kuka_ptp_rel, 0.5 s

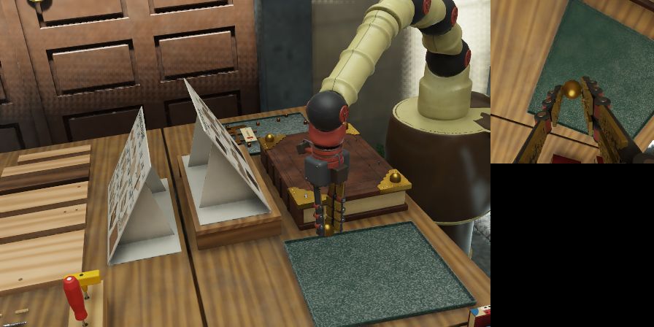R joints -29 43 17 55 0 65 -73, 707 369 1012, 0 0 -100, -98 -20 0, 29. Torso joints 259. Base. Camera 1263 1250 1720, -34 -82 -46, -91 42 -7

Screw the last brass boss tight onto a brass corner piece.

PTP_REL {A1 2.87, A2 -6.98, A3 3.31, A4 7.59, A5 -0.14, A6 -3.63, A7 -23.09}
GRIP(19.4)
